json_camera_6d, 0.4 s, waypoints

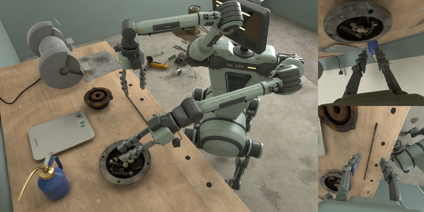R -100 -74 936, 0 72 69, 86 -35 36, 60. L -105 143 730, -83 54 16, 29 66 -69, 26. Camera 715, 0 -72 -69
{"right": {"position": [-0.100, -0.074, 0.936], "rotation": [-0.505, -0.600, 0.620, 0.863, -0.351, 0.364], "gripper": 0.060}, "left": {"position": [-0.105, 0.143, 0.730], "rotation": [0.479, 0.525, 0.703, 0.290, 0.661, -0.692], "gripper": 0.026}}

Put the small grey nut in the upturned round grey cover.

{"right": {"position": [-0.100, -0.074, 0.936], "rotation": [-0.504, -0.598, 0.623, 0.864, -0.350, 0.363], "gripper": 0.060}, "left": {"position": [-0.066, 0.104, 0.705], "rotation": [0.475, 0.527, 0.705, 0.287, 0.665, -0.689], "gripper": 0.059}}
